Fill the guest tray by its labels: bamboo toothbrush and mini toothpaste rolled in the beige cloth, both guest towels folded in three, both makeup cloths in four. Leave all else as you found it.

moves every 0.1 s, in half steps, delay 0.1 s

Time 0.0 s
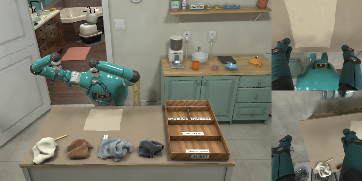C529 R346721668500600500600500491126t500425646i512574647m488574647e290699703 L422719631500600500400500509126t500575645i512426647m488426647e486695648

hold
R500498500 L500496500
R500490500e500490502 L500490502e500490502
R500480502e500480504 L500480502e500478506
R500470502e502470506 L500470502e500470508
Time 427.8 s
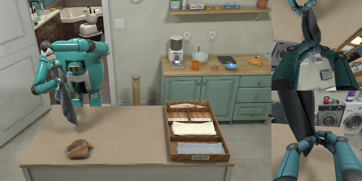C529 R361722612519526405402500480000t500495642i512507644m488507644e287740691 L371679606532591474591478535000t500505642i512493644m488492645e408643667

R482496500508488504500e460478492 L500506506504524498500
R482496502510486502500 L498506508504526498500
R480494502510484504500 L500506508504528500500
R478494502510484504500 L498506510506530500500
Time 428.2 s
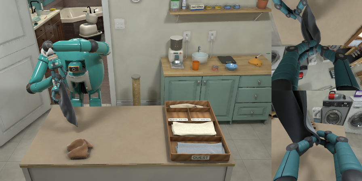C529 R357721613528533410404499471000t500495642i512507644m488507644e279736690 L371681607529591470596475516000t500505642i512493645m488492645e413643667

R478496502510484504500 L498506510506530498500
R476496500512484504500 L498506510506530498500
R476494500512484504500 L498508510506528498500
R476494502512482504500 L496508510504528498500
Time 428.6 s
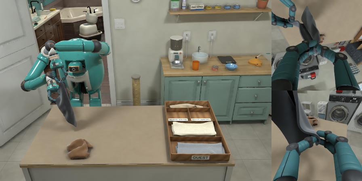C529 R352721613537541417409499459000t500495642i512507644m488507644e270730689 L370682610522592468596474493000t500505642i512493645m488492645e419643666

R474494502512482504500 L496508510504528498500
R474492502510484508500 L496508510504528498500
R474492502510484514500e462450492 L496510510504528500500
R470492502510484518500e464444492 L494512510504528500500
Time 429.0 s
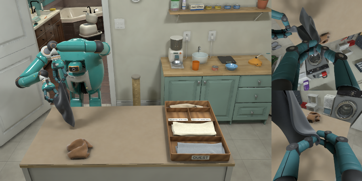C529 R346719614545551427416497446000t500495642i512507644m488507644e259719689 L369684612516593467591473469000t500505642i512493645m488492645e425644665

R468488504510484518500e466444494 L492512510504528498500
R466486506510482518500 L490512512504530498500
R464486508512482520500 L490516512504530498500
R466484508512482520500i500487494 L490514512504530498500
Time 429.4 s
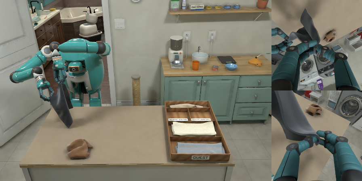C529 R339717615546561436423491437000t500495642i512507644m488507644e253710688 L367687614510594466583473451000t500505642i512493645m488492645e428646665

R464482506512480520500 L490516512504530498500
R464484506512480520500 L490516512504528498500
R466484508512480520500 L488514512504528498500
R470484508512480520500 L488514512504528500500
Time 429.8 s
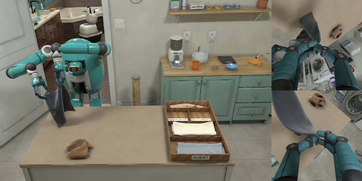C529 R331713618544575450437486424000t500495642i512507644m488507644e249697687 L365691617504595468568474431000t500505642i512493645m488493645e430648664

R472482508510482518500 L490514512504528500500
R476482508508482520500 L492512512502528498500
R476484510504482520500 L492510512502526498500t500484491
R478484512502480522500 L492510512502528498500
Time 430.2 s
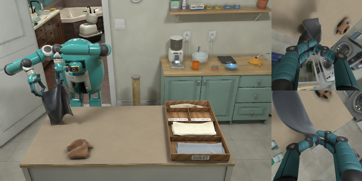C529 R325710620538584461450483415000t500495642i512507644m488507644e248690686 L362694620498595469552475418000t500505642i512493644m488493645e433651663

R478484512502480522500 L492512514500528498500
R480480512502480524500 L492512514500528498500
R480480514502478524500 L492510514502530498500
R482480516502478522500 L492510514502530498500
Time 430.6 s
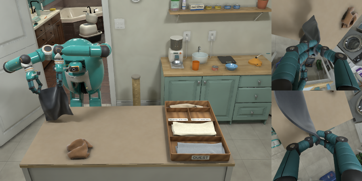C529 R321706623530589466466477409000t500495642i512507644m488507644e249685684 L361696623494595470534474410000t500505642i512493644m488493645e434652663

R482482516502480522500 L492512514500528496500
R484482514502482522500 L494510512500526496500
R486484512502482520500 L494508510500524498500
R488486512502484518500 L494508510500522500500
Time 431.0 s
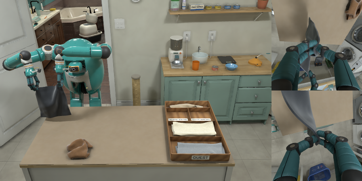C529 R316702626518594472486474404000t500496642i512507644m488507644e251679683 L359698626490596473512474404000t500505642i512493644m488493645e436654663

R488488510502486516500 L496508510500518500500
R490490508500490512500 L498504508500514498500
R494492506500492508500 L496504506502512498500
R496496504
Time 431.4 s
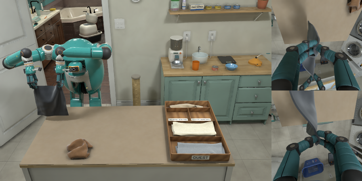C529 R314700628512596474496474403000t500496642i512507644m488507644e251677682 L358699628487596474501474403000t500505642i512493644m488493645e437655663

hold
R500500500
hold
hold
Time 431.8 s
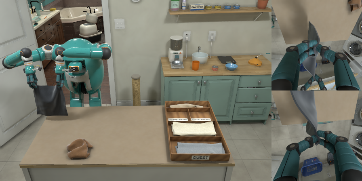C529 R314700629512596474498474403000t500496642i512507644m488507644e251676682 L358700628487596475500475403000t500505642i512493644m488492645e436656662

hold
hold
hold
hold
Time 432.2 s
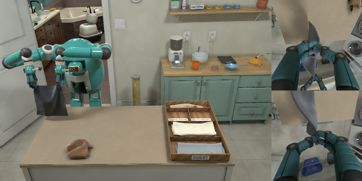C529 R314700629512596474497474403000t500496642i512507644m488507644e251676682 L358700628487596475500475403000t500505642i512493644m488492645e436656662

hold
hold
E496503
E479517
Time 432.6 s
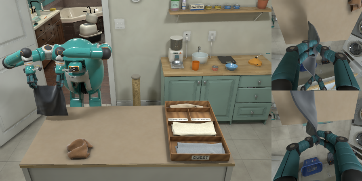C529 R314700629512596474497474403000t500496642i512507644m488507644e251676682 L358700628487596475500475403000t500505642i512493644m488492645e436656662

E457535
E443546
E450540
hold
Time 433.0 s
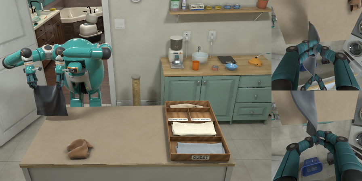C529 R314700629512596474497474403000t500496642i512507644m488507644e251676682 L358700628487596475500475403000t500505642i512493644m488492645e436656662

hold
hold
hold
hold
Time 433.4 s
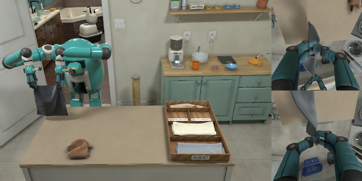C529 R314700629512596474497474403000t500496642i512507644m488507644e251676682 L358700628487596475500475403000t500505642i512493644m488492645e436656662

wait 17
R502504501500498500500 L507504502
R503508503 L514508505
R503512503500498500500 L519512507498498501500
R505514505500498500500 L521514509
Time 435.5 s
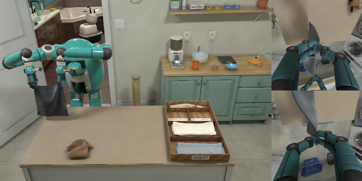C529 R314701629512596474499474403000t500496642i512507644m488507644e251677682 L360701629487596474500474403000t500505642i512493644m488492645e439656663

R505516505500498500500 L523516508500498500500
R505514505500498500500 L521516509502496499500
R503514503500498500500 L517514508
R503512503 L510512506
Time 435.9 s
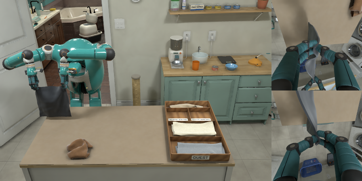C529 R315704630512596474500474403000t500496642i512507644m488507644e251678682 L365704630488596474502474403000t500505642i512493644m488492645e443658663

R501510504 L505510505
R499508504 L503508503
R499508502 L503506503
R499506502 L501506504
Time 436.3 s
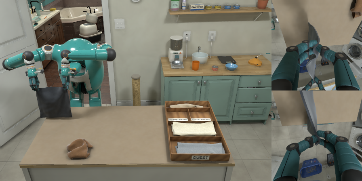C529 R315706631512596475500474403000t500496642i512507644m488507644e250679683 L366706631488596474502475403000t500505642i512493644m488492645e445659663

R499506502 L501506502
R500508500 L500508500
R500510500 L500510500e502498501
R499512498 L500512500
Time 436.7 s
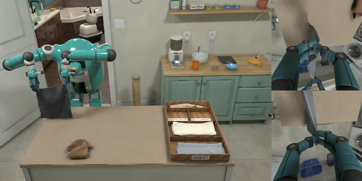C529 R315708631512596475500474403000t500496642i512507644m488507644e250680683 L366708632488596475502475403000t500505642i512493644m488492645e445659663

R499512496 L499510496
R499512496 L500510494
R500508492 L500508492
R501504489 L501506489498500501500
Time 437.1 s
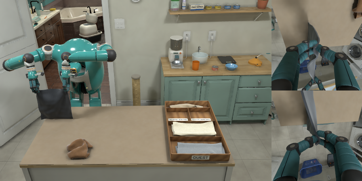C529 R315710630512596475500474403000t500496642i512507644m488507644e250681684 L366710631488596474502475403000t500505642i512493644m488492645e445660663

R500502485498500501500 L500504485
R499502482 L501502479498500501500
R500502477496500501500 L500502475498502499500
R500502475 L499502473496502499500
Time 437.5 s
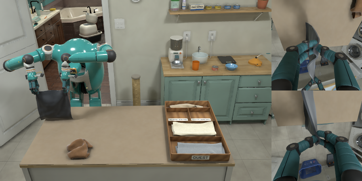C529 R315711626512596473500473404000t500496642i512507644m488507644e251682682 L366711626488596473502473404000t500505642i512493644m488492645e445661663

R500504475498502501500 L499502473
R500504475496502499500 L500504475496500501500
R499506473 L499508473496502501500
R499510471496500499500 L500510471496502499500
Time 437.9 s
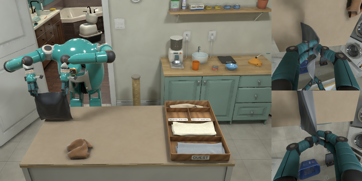C529 R315712620512595471499471404000t500496642i512507644m488507644e253683681 L366712620487595471501471404000t500505642i512493644m488492645e443662662

R500512471494502502500 L499512467496502499500
R499516471494502502500 L499516465494502502500
R500518471494502500500 L500518469494500502500
R499520473496502499500 L500520471494500500500
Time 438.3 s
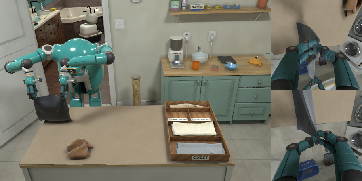C529 R315715614511594468498467405000t500496642i512507644m488507644e254684679 L366715614487594468500467405000t500505642i512493644m488492645e442664662

R500520477496500499500 L499520473
R500522477494500500500 L500522475496500499500
R501526479494500500500 L500526477494500500500
R501528479494500502500 L501528479494500502500
